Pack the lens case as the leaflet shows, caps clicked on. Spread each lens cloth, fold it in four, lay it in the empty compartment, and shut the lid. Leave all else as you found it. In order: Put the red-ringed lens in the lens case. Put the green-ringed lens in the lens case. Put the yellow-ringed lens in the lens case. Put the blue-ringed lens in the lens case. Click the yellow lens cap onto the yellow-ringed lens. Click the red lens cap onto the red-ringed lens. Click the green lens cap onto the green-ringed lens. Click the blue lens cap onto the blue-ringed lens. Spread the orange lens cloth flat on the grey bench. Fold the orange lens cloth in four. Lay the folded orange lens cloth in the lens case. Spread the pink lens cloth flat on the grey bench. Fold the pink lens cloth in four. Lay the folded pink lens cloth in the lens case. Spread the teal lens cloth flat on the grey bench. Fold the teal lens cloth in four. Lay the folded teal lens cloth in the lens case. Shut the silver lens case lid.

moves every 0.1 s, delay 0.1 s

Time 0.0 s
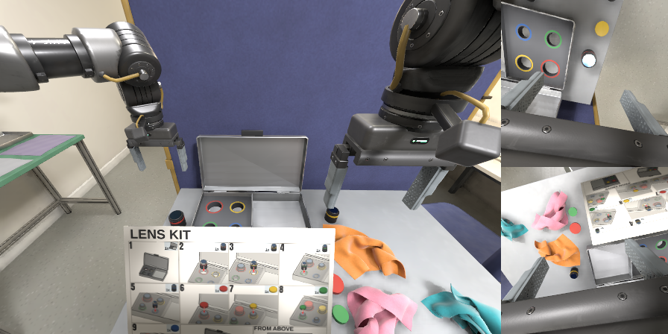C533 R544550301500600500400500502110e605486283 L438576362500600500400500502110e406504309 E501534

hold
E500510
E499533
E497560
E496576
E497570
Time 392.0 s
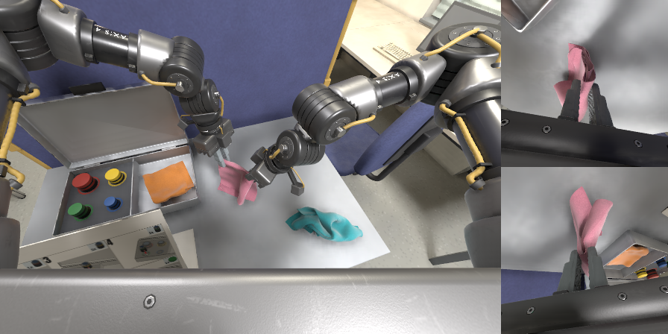C555 R498617326454586522450495414011e586540330 L479618337517597485550504587013e414522328 E500556

R487482511502490500500 L484482504502491499500
R490486508501493500500 L488486503501493500500
R493490506501495500500 L492490502500495500500
R497496503 L496495501
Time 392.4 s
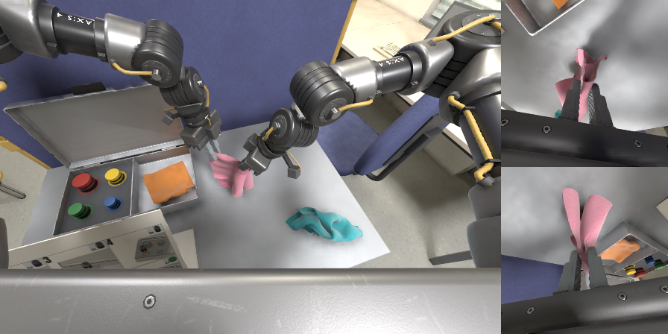C555 R494611329452586519459497409011e586537330 L474612338519597489541503591013e407519325 E500556

hold
R500500500
hold
hold
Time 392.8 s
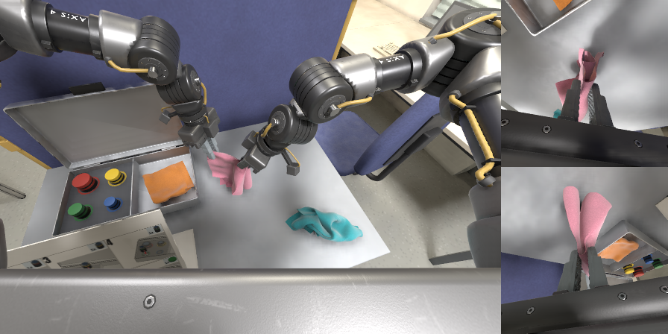C555 R494611330452586518460497409011e586537330 L473612338519597489540503592013e406519325 E500556

hold
hold
hold
hold
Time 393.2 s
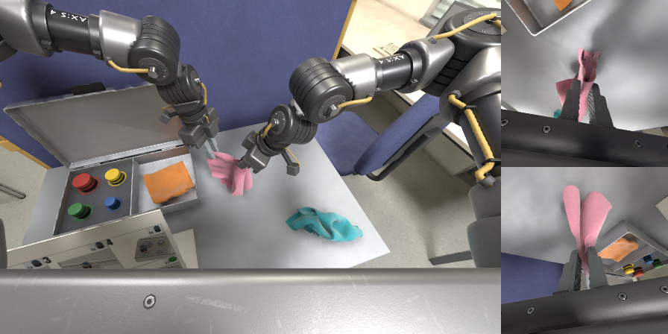C555 R494611330452586519460497409011e586537330 L473612338519597489540503592013e407519325 E500556

hold
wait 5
L500500500
hold
hold
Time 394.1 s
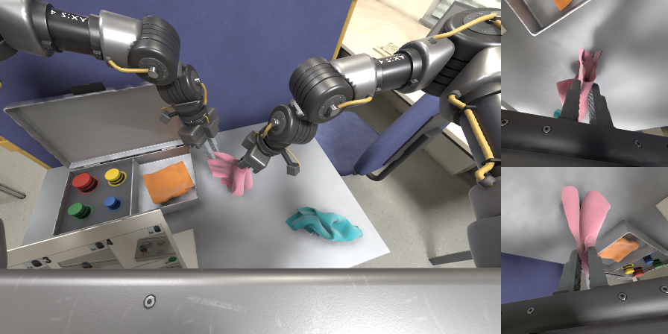C555 R494611330452586519460497409011e586537330 L473612338519597489540503592013e407519325 E500556

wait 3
R500499500500500499500 L501500500
R502497504500498497500 L503500503500498498500
R505495509499497495500 L506500506500497496500
R509491516498495492500 L509500511499495492500
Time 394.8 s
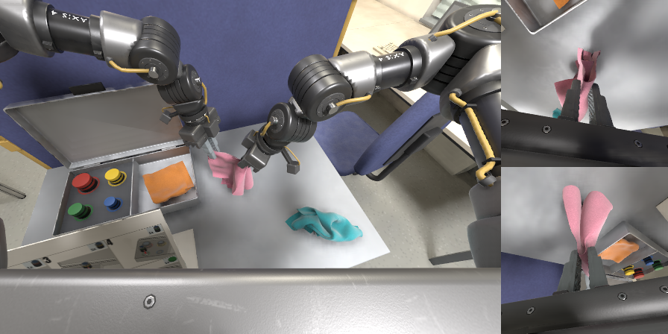C555 R495610331454587517462498408011e585535330 L474612339522597489538502592013e406520325 E500556

R511488521498494489500 L512499514498493490500
R512486523498493487500e488471497 L514499516498492489500e489512500
R512486522498492486500 L514499516498492489500
R513485522498492487500 L515499515499493489500
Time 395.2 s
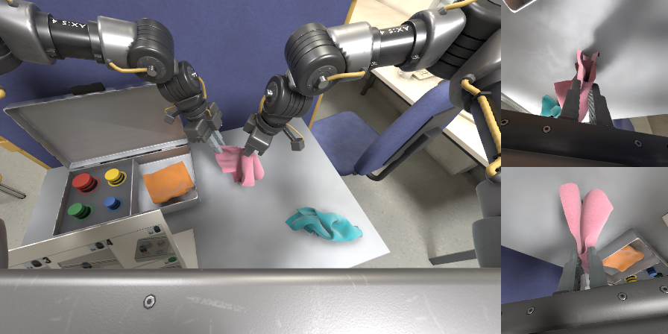C555 R499606338465593512469500405011e583528329 L479612344534594489531500595013e403523325 E500556

R513485523498493487500 L515499516499492488500
R514487524498493487500 L517500517499492488500
R514489524499493486500 L518501518500492488500
R514490525501493486500 L521502519502492488500
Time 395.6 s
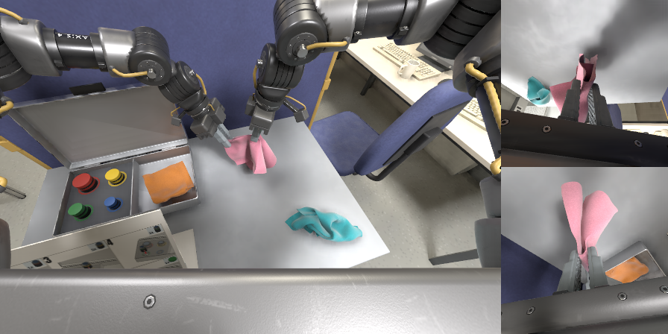C555 R504601347481598506479502402011e576519328 L485612350549587491521498598013e400530325 E500556

R514491526503493486500 L523504519503492488500
R514493526504492486500e469479492 L525505520504492488500
R515494526504492486500e467477490 L525505521504492488500
R515493526504492486500e467481490 L525504521504492488500
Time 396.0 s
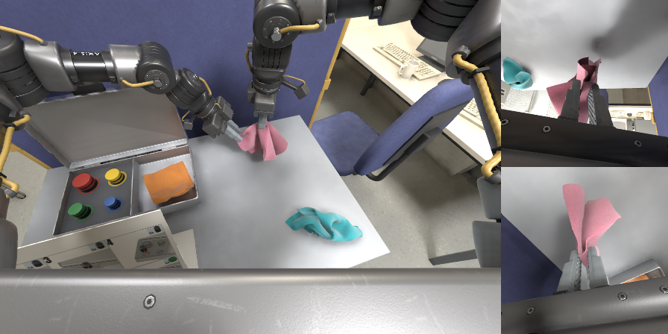C555 R510598358501600508491509401011e562510325 L495614359564577501508492599013e399541327 E500556

R515493525504493487500 L524504520504492488500
R511494520503495490500 L519503515504494491500
R508496514503496493500 L513502510503496494500
R504498507502498496500 L507500505
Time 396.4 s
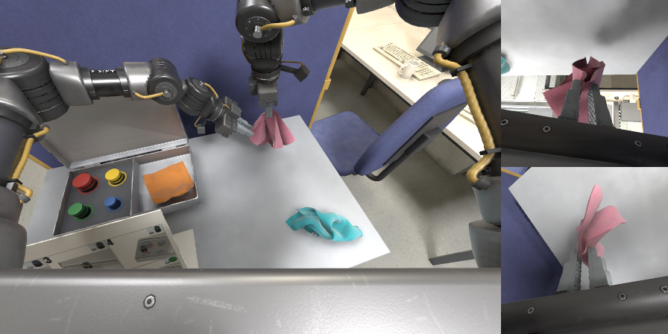C555 R515596366514598513501513401011e553507323 L503615365572568510499487599013e401549327 E500556

hold
hold
hold
hold
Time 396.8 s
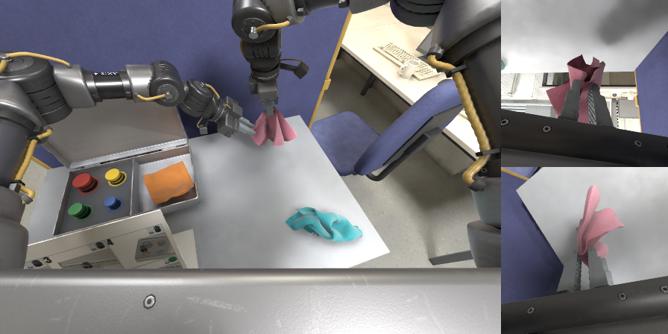C555 R515595367516598514502514401011e552507323 L503615366573568511498486599013e401549328 E500556

hold
hold
hold
hold
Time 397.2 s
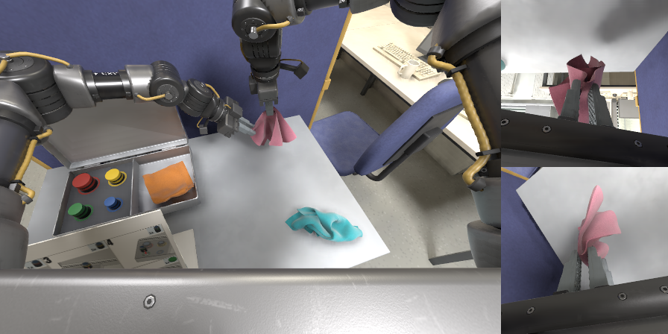C555 R515595367516598514501514401011e552507323 L503615366573568511498486599013e401549327 E500556

hold
hold
hold
hold
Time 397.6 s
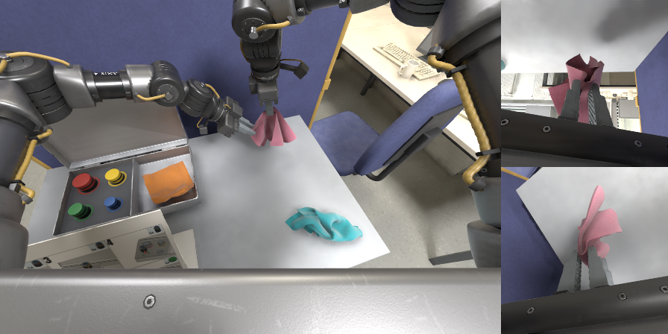C555 R515595367516598514501514401011e552507323 L503615366573568511498486599013e401549327 E500556

hold
hold
hold
hold
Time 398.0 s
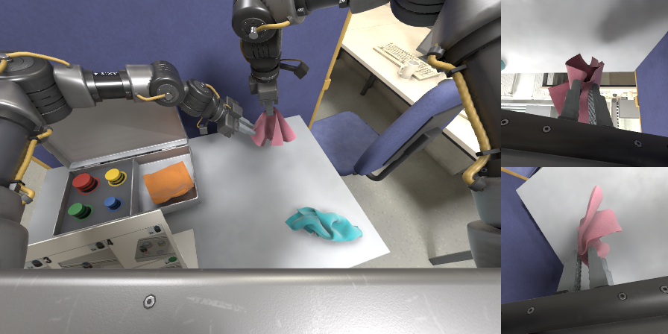C555 R515595367516598514501514401011e552507323 L503615366573568511498486599013e401549327 E500556

hold
hold
hold
hold
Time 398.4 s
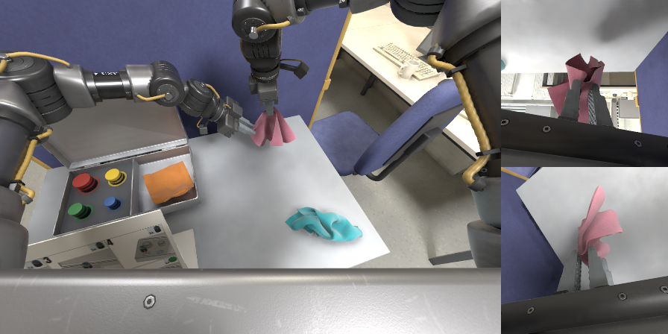C555 R515595367516598514501514401011e552507323 L503615366573568511498486599013e401549327 E500556

hold
hold
hold
hold
L500500500500500499517
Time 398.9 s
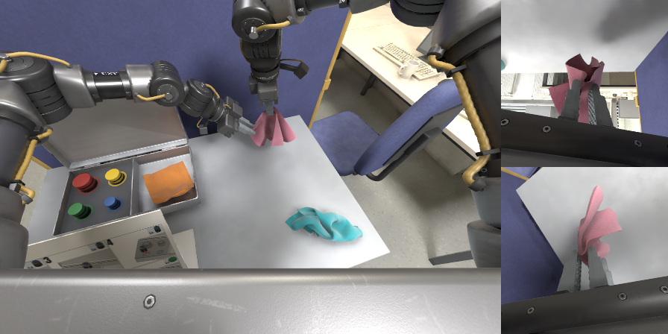C555 R515595367516598514501514401011e552507323 L503615366573568511498486599013e401549327 E500556

hold
hold
hold
L500500499500500501512
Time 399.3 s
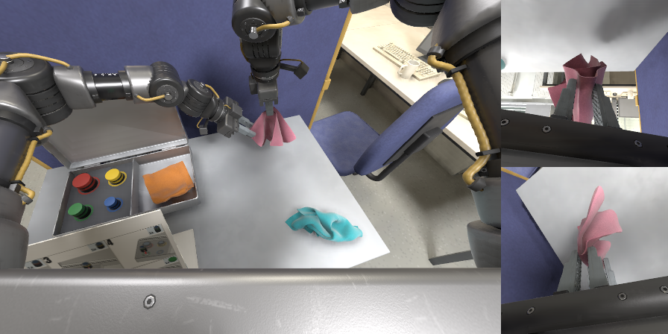C555 R515595367516598514501514401011e552507323 L503615366573567511498486599030e400550327 E500556

L499499499
L497497499500500500500
L495496499
L494494499500500500503
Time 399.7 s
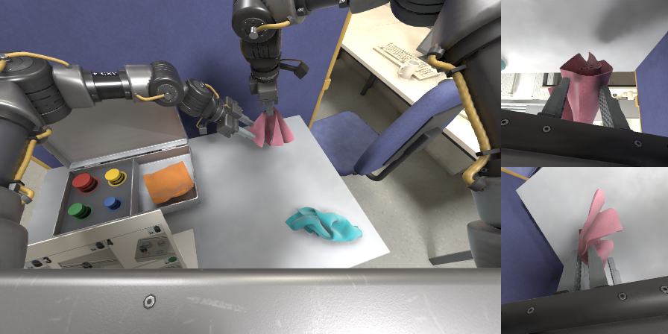C555 R515595367516598514501514401011e552507323 L503614365573568511498486599042e399549327 E500556

L491491498e492491497
L487487496e489488494
R502499499499505501500 L487487493499497500500e485490493
R502499498499510502500 L489490491498494500500e485494493
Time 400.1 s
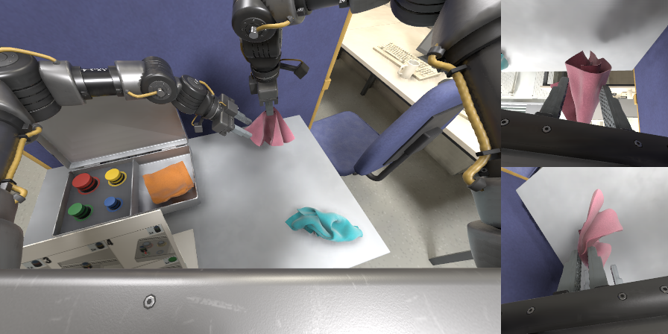C555 R515595367516598514501514401011e552507323 L499611365573568511498486599045e397546326 E500556

R503499498499514503500 L493493490498493500500e488495494
R503500498499514503500e505500501 L495496490498492501505
R504499499499515503500 L497497489498492501500
R504499499499515503500 L498497488498492501500
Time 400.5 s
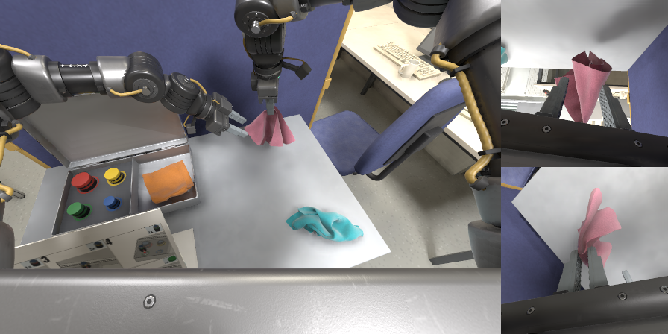C555 R516594366514598510485512402011e553507323 L496608361571568515489489599045e392543323 E500556

R503500498499515504500 L497499487497492501500
R503499499499514504500e508498500 L497497489497492501497
R504499499499514503500e505494498 L497497489497492501500
R504499498499515503500e505495498 L497497488498492501500
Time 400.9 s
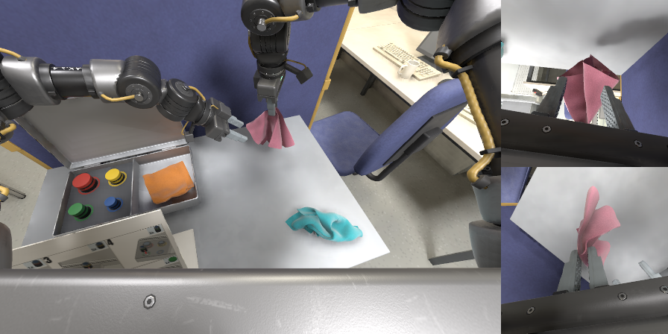C555 R518595366511599506464510407011e556508324 L495607356568570522477492597049e390542322 E500556

R503499498499515503500 L497497488498492501500
R503499499499515504500 L497497488498492501500
R503499499499514504500 L498497488497492501500
R504500499499515503500 L498497488497492500500
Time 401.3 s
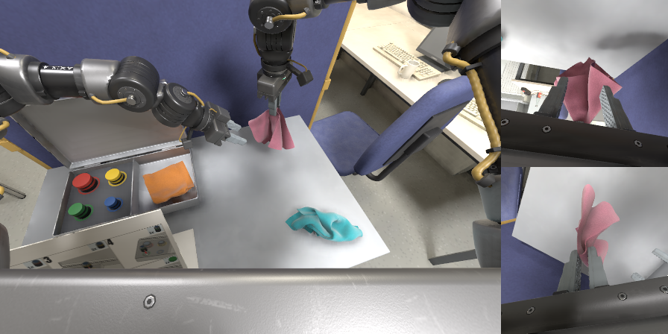C555 R519595366508600503447507415011e559508324 L494606352565571526468495595047e389541322 E500556

R504499498499515503500 L497497488497492501505
R503499499499515503500 L497498488498492501503
R502499499499514503500e510500500 L497498488498492501500
R503499499499514503500e509496498 L497498488498492501500
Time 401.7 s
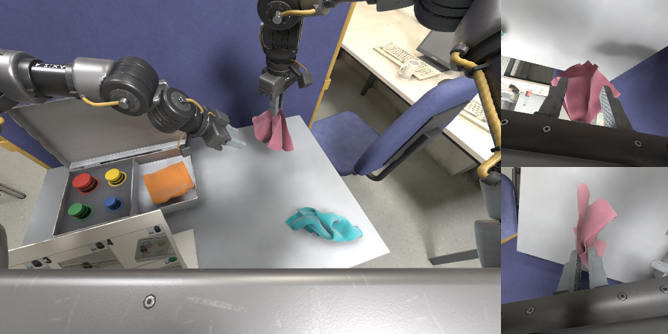C555 R520594365504600501430503429011e564510325 L492605347561573531456498590052e390538322 E500556

R503499499500512503500 L497497491498493501500
R502499499500508502500 L498498493
R501500500500504501500 L499499496499498500500
R500500500
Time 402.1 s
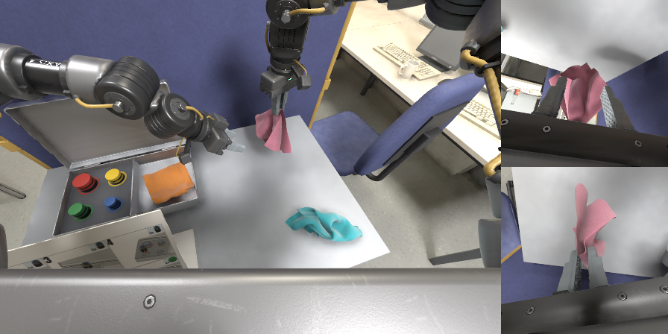C555 R521594365501600500421501439011e566509325 L491604344558574534450499586050e391536322 E500556

L500500500
hold
hold
hold
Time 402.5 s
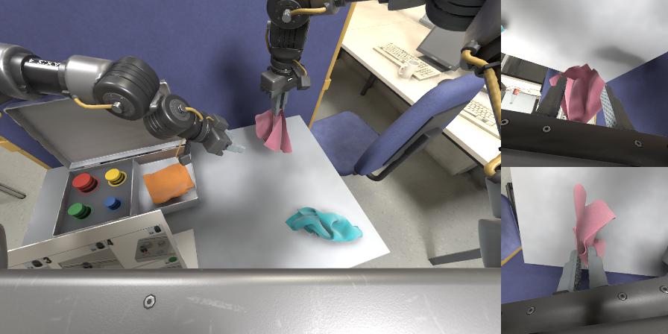C555 R521594365501600500420500440011e566509325 L491604344558574534449500586050e391536322 E500556

hold
hold
hold
hold
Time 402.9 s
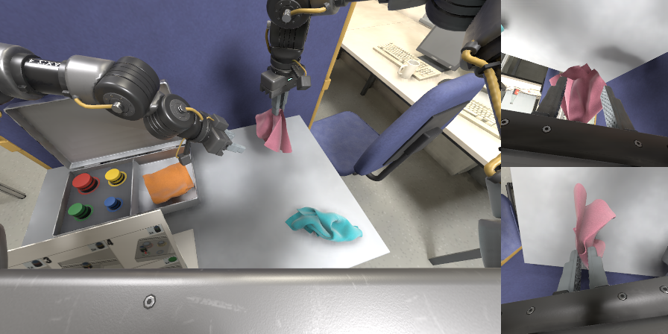C555 R521594365501600500420501440011e566509325 L491604344558574534449500586050e391536322 E500556

hold
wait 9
L505501502
L510503503501499499500
L516505505502499498500
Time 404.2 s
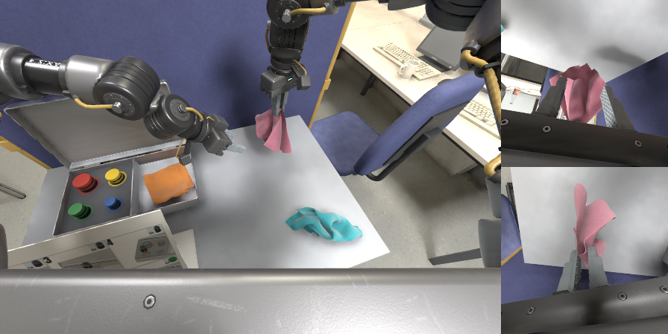C555 R521594365501600500420501440011e566509325 L492605344558574534449500586050e393536323 E500556

L519506506502498497500
L522507508502498496500
L523507508502498496503
L524507508503498496500
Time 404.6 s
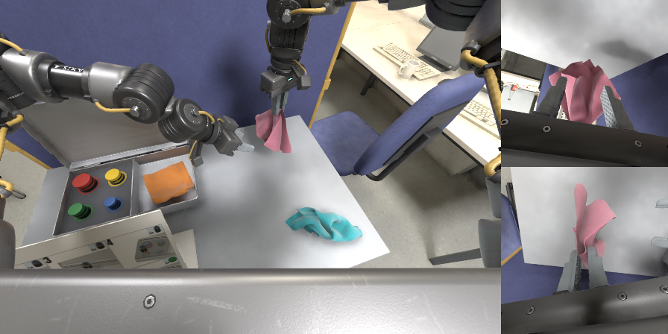C555 R521594365501600500420501440011e566509325 L500607347560571538447500585050e398542326 E500556

L524508508503498496500
L523509508502498497497e518516508
L521510509502499497494e516514506
L518511509
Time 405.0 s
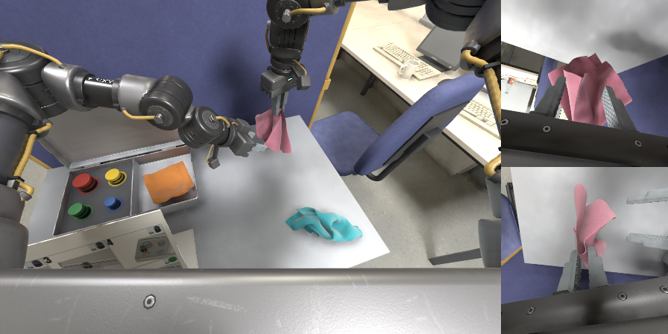C555 R521595365501600500420501440011e566509325 L509611350562567541445500583047e406548329 E500556

L515513508
L511509506
L507508504
hold
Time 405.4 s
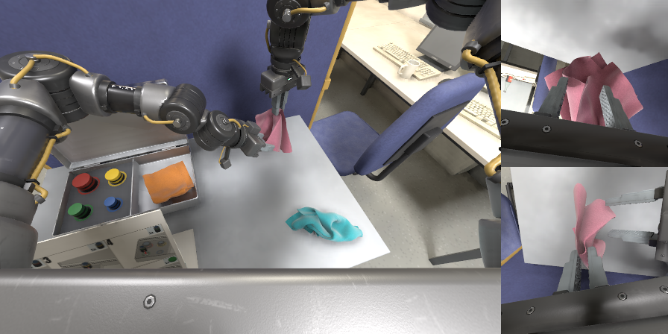C555 R521594365501600500420501440011e566509324 L514615353563566542445499583047e410552330 E500556

L501501501
hold
L500500500500500500491
hold
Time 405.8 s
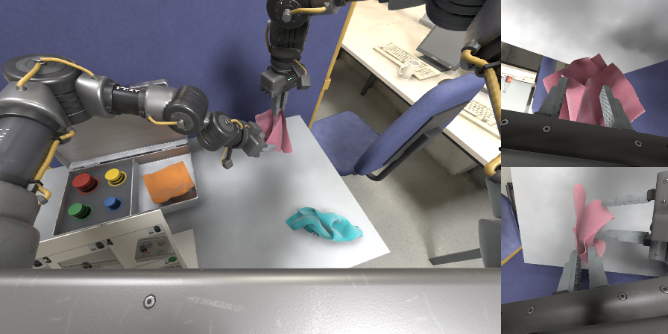C555 R521594365501600500420501440011e566509325 L515615353563566542445499583046e410552330 E500556

hold
hold
L500500499500500500492
hold
